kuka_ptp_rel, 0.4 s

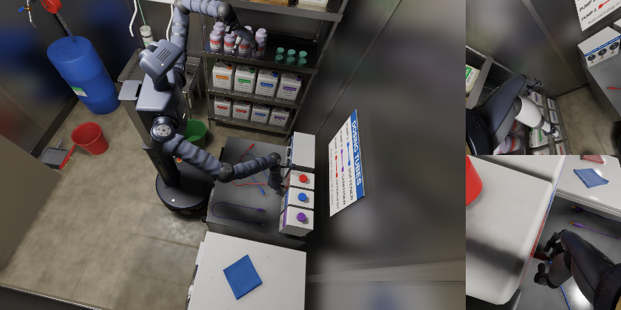R joints 73 27 -94 57 55 -78 154, 692 -293 44, 42 15 -89, -24 -93 -27, 16, tips 17 25 106, 17 69 107, 6 43 73, -10 40 65, -22 39 58. L joints -7 127 43 110 113 -75 43, 443 271 524, 0 0 -100, -100 0 0, 96, tips 15 12 123, 21 -106 124, 4 -106 125, -13 -107 122, -28 -104 102. Torso joints 778. Base. Camera 368 -807 1303, 2 49 -87, 100 1 4

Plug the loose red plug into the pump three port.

R: PTP_REL {A1 4.69, A2 5.37, A3 -1.54, A4 21.17, A5 -1.13, A6 -8.45, A7 4.21}
R: SET_little({little_x -0.3, little_y -0.3, little_z 1.3})
L: PTP_REL {A1 -0.10, A2 -0.02, A3 -0.03, A4 -0.16, A5 -0.01, A6 0.02, A7 -0.15}
